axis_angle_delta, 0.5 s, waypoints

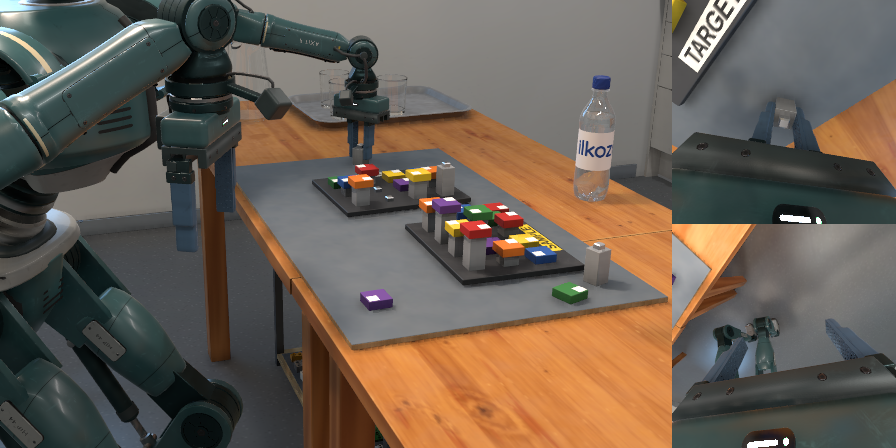R 355 -324 974, 0 0 -100, 0 -100 0, 110. L 340 638 775, 0 -1 -100, -91 41 0, 25. Base. Camera 678 -1183 1308, -20 92 -35, 98 21 0

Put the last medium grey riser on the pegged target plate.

left position: 0.4 -1.3 3.5; rotation: 0.07 -0.09 -0.99 2.3; gripper: 1.7
base: 0.0 0.0 0.0
